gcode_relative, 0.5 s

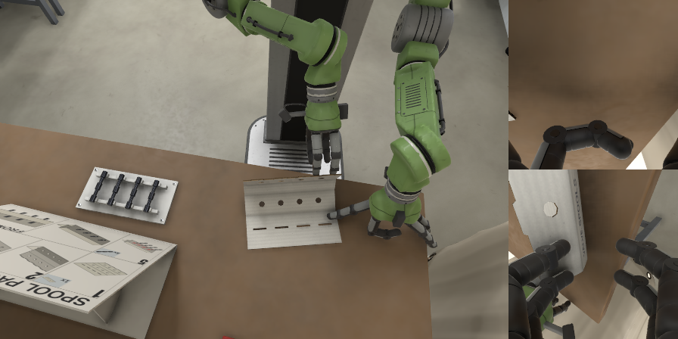R 391 2 71, 58 13 -81, -81 -6 -59, 44, tips 19 -29 146, 18 30 147, -18 30 146, -18 -30 147. L 525 141 -1, 28 4 -96, 7 100 6, 126, tips 18 99 131, 18 -112 119, -18 22 97, -18 103 128. Base. Camera 730 -121 692, -45 -4 -89, -7 100 -1

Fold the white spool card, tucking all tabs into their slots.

T1 G91 G1 X4.6 Y0.8 Z0.1 A-0.1 B-0.5 C0.0 S44.0
T2 G91 G1 X0.2 Y0.3 Z-0.2
